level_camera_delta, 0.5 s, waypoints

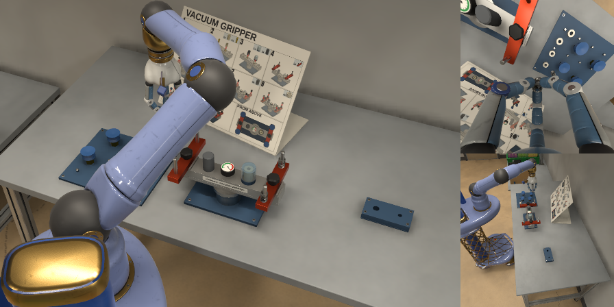R -151 938 1174, 1 100 0, -90 1 43, 12, tips 0 -13 146, 12 7 146, -13 8 146. Base. Camera 1145, 1 68 73, 100 -1 0

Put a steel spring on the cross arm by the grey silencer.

R575513479501497501488t500508496i490496495m511494494
